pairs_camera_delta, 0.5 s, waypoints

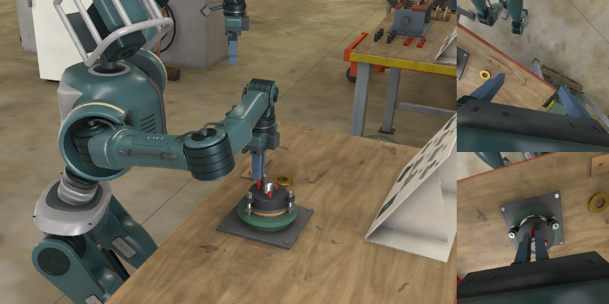R 73 52 1474, -2 90 43, 42 -39 82, 10. L 14 -291 1801, -2 90 44, 4 -44 90, 110. Base. Camera 822, 2 -90 -44

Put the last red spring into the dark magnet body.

R: position x=+1 y=+5 z=+3 grip=-10 | L: position x=+0 y=+0 z=+0
